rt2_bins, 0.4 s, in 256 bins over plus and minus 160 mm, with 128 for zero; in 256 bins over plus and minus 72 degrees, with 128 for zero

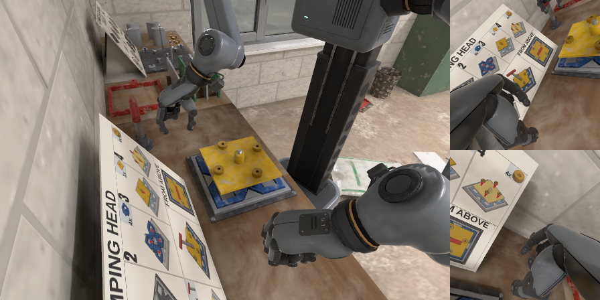R 641 -75 933, 0 0 -100, 82 -57 0, 30, tips 16 15 123, 26 77 125, 6 44 74, -13 41 67. L 686 328 915, 0 0 -100, -57 82 0, 24, tips 17 -19 124, 26 -74 125, 6 -44 75, -13 -41 66. Camera 906 402 1324, -51 -55 -66, -75 66 2

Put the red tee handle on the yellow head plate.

0 144 61 150 128 128 141 177 128 128 128 128 128 128 128 128 128 128 128 128 128 128 128 128 128 128 191 128 128 128 128 128 128 128 128 128 128 128 128
